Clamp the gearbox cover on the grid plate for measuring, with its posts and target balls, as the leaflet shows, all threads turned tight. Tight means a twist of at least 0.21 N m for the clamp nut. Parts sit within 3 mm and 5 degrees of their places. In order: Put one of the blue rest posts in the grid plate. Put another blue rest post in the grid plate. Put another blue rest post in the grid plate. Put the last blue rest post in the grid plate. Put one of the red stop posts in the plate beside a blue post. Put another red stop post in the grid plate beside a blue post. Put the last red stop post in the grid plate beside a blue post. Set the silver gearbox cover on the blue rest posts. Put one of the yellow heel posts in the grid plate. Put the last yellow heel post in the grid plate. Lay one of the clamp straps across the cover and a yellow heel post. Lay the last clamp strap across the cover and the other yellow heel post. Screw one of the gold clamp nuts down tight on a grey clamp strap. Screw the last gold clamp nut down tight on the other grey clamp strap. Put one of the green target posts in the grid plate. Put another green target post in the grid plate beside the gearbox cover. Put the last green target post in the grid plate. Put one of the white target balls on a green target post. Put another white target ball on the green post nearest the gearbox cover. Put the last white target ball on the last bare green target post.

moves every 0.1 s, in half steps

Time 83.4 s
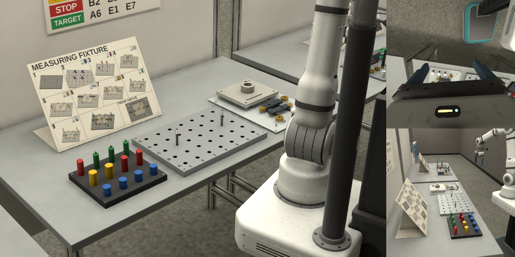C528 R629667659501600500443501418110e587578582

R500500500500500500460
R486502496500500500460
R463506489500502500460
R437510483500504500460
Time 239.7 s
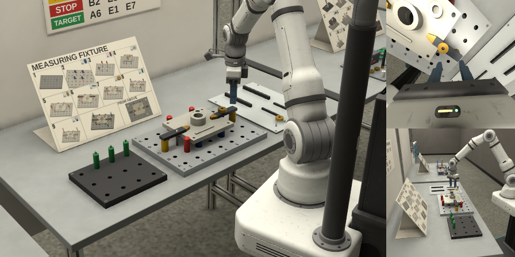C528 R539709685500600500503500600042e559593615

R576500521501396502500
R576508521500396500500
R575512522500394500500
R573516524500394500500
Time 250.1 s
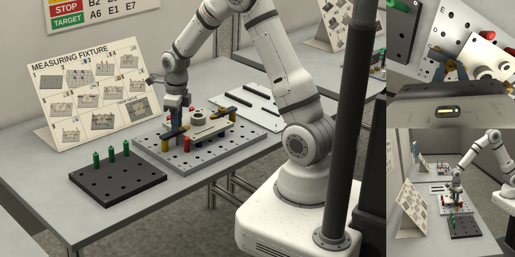C528 R490717649500600500530500596028e537593602

hold
hold
hold
hold
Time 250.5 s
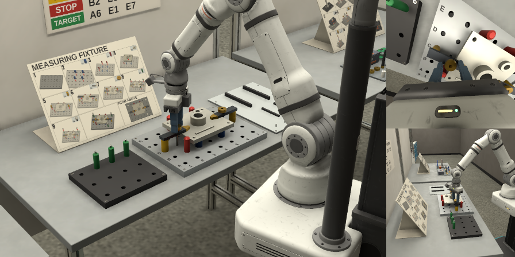C528 R490717649500600500530500596038e537593602

R500500500501484502500
R500504500501464502500
R500504500500430500500
R500502500500400500500
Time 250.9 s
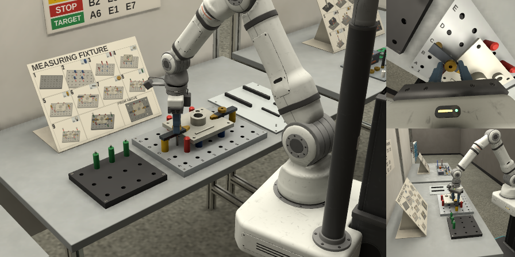C528 R490717649500600500505500600038e537593602

R500498500500384500500
R500498500498382501500
R500500500498382501500
R500500500500382500500
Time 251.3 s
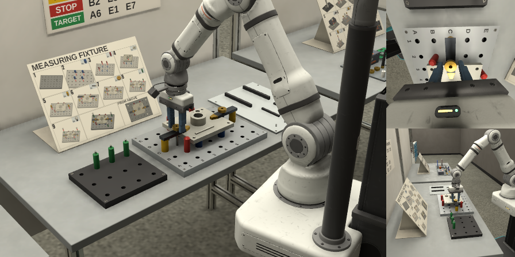C528 R490717649500600500423500564038e536593602

R500500500501382502500
R500498500501382502500
R500500500500382500500
R500500500500382500500
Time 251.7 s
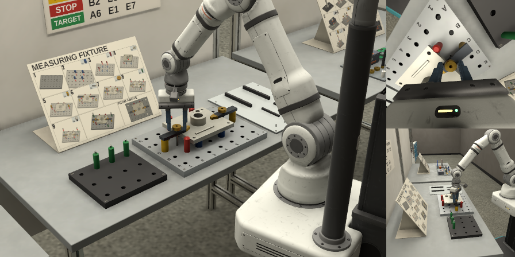C528 R490717649500600500401500486038e537593602

R500500500500382500500
R502500499500382500500
R502500499500380500500
R500500500500380500500
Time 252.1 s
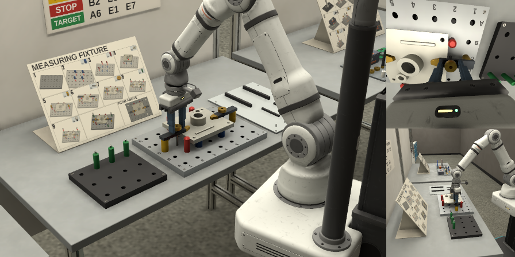C528 R490717649500600500436500423038e536593602

R500498500500382500500
R500498500500382500500
R500500500500382500500
R500500500498382501500
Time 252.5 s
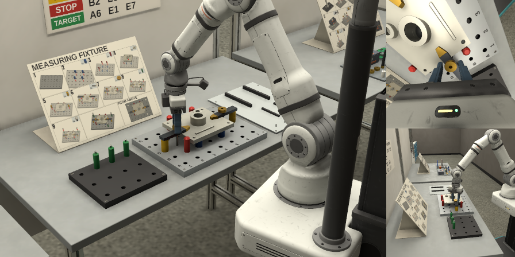C528 R490717649500600500525500403038e536593602

R500500500498382501500
R500500500501382502500
R500500500501380502500
R500498500500380500500
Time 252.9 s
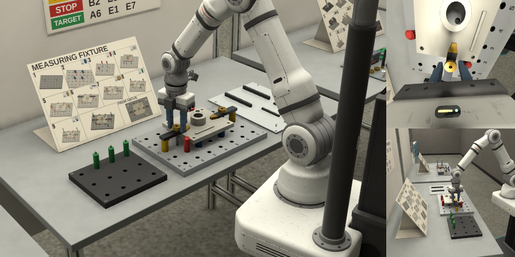C528 R490717649500600500589500454038e536593602

R500498500500382500500
R500500500501386502500
R500500500501398502500
R502500499500418500500
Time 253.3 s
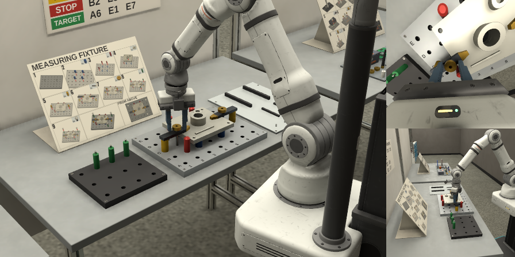C528 R490717649500600500596500528038e536593602

R500500500500452500500
R500500500500482500500
hold
R502500499500500500462
hold
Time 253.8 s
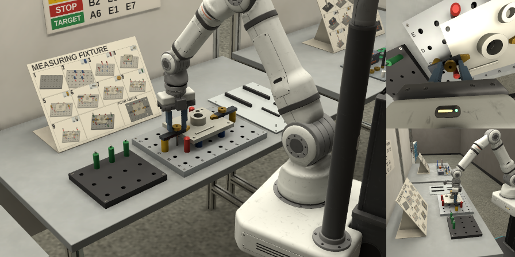C528 R490717649500600500591500541038e536593602

R500498500
hold
hold
hold
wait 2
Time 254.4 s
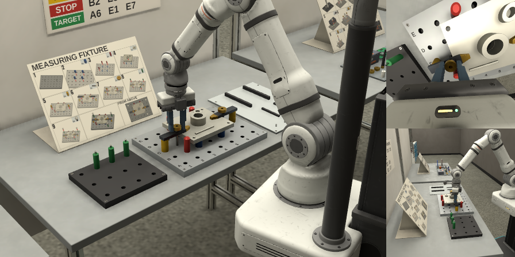C528 R490717649500600500591500541029e536593602

R500498500500546500500
R500498500500594500500
R500498500500618500500
R500498500500618500500
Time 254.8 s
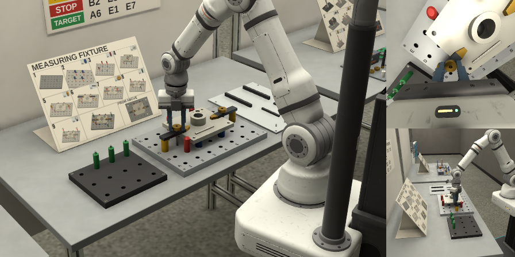C528 R490717649500600500600500490029e536593602

R500498500499618498500
R502498499499618498500
R502498499500618500500
R502498499500618500500
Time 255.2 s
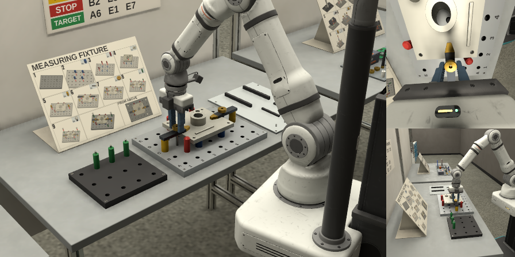C528 R490717649500600500568500427029e537593602

R502498499499618498500
R502498499499620498500
R502498499499620498500
R502498499500618500500
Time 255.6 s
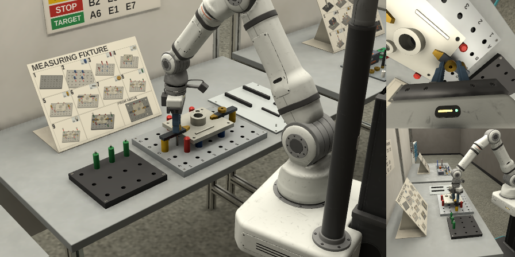C528 R490717649500600500480500402029e536593602

R502498499499618498500
R502498499499618498500
R502498499500618500500
R502498499500620500500
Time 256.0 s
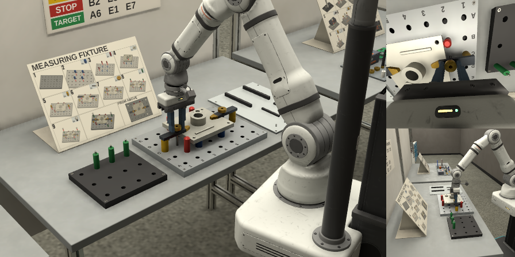C528 R490717649500600500414500449029e536593602

R502498499499620498500
R502498499499618498500
R502498499499618498500
R502498499499618498500
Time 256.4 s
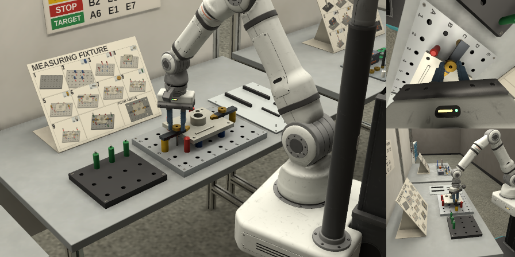C528 R490717649500600500404500529029e536593602

R502498499499618498500
R500498500501618497500
R500498500501620497500
R500498500500620500500
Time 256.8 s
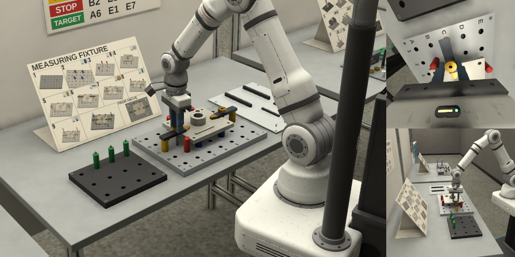C528 R490717649500600500458500591029e536593602

R500496500500618500500
R500496500500608500510
R500496500500570500509
R500496500500530500500
